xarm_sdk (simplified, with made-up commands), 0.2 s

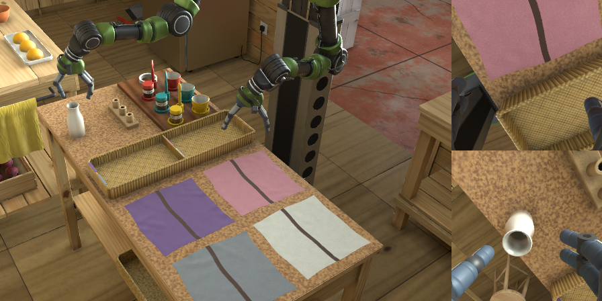R 766 -213 169, 0 0 -100, -86 51 0, 73, tips 0 -46 146, 12 45 147, -12 45 146. L 338 222 126, 5 -1 -100, 86 -51 5, 126, tips 0 75 145, 12 -74 147, -12 -74 147. Base. Camera 1288 1381 1183, -47 -63 -61, -82 58 3
right.set_servo_cartesian([765.7, -212.7, 168.9, 179.9, -0.1, -120.4])
right.set_gripper_position(495)
right.move_thumb(0.0, -45.9, 145.8)
right.move_index(11.5, 44.7, 146.8)
right.move_middle(-11.5, 44.7, 146.3)
left.set_servo_cartesian([338.1, 222.2, 125.6, 177.1, -1.0, 59.7])
left.set_gripper_position(850)
left.move_thumb(0.0, 75.2, 145.4)
left.move_index(11.5, -74.1, 146.5)
left.move_middle(-11.5, -74.1, 146.5)
base.move(0.0, 0.0, 0.0)

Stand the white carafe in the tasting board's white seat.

right.set_servo_cartesian([781.0, -210.3, 149.9, 180.1, 0.1, -120.4])
right.set_gripper_position(497)
right.move_thumb(0.0, -46.2, 145.8)
left.set_servo_cartesian([338.1, 222.0, 125.6, 177.1, -1.0, 59.6])
base.move(0.1, -0.1, 0.0)
